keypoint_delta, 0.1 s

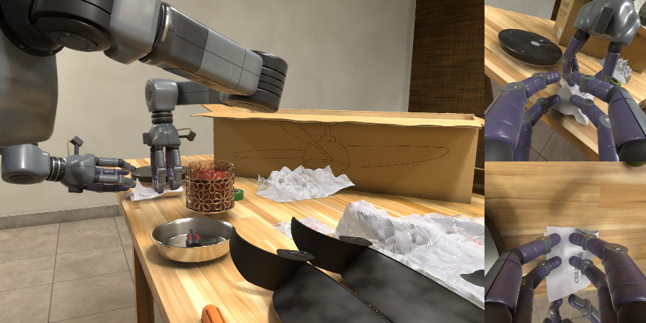R -213 276 1098, 7 99 -15, 39 -16 -91, 12, tips 22 -16 176, 22 15 176, -22 15 176, -22 -16 176. L -317 244 1067, 70 27 66, 71 -37 -60, 15, tips 22 17 176, 22 -17 176, -22 -17 176, -22 17 176. Camera 296, 0 18 98, 100 0 0

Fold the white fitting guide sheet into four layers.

R501502500498501503501499495t500498501i500500500m500500500r500500500 L510500503497502503503499498t500501500i500500500m500500500r500500500
